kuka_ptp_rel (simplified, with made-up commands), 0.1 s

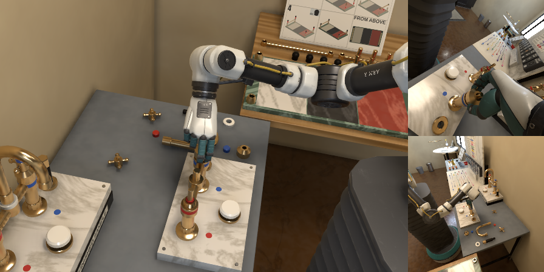R joints 12 43 102 81 -96 -69, 404 -328 164, 4 1 -100, 9 100 1, 34, tips 15 20 124, 24 69 125, 6 70 125, -10 43 56, -22 42 51. Torso joints 449. Base. Camera 531 430 938, -12 -72 -69, -99 8 8

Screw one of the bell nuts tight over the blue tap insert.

PTP_REL {A1 -0.06, A2 -0.01, A3 0.01, A4 -0.02, A5 0.04, A6 -0.03}
GRIP(18.9)
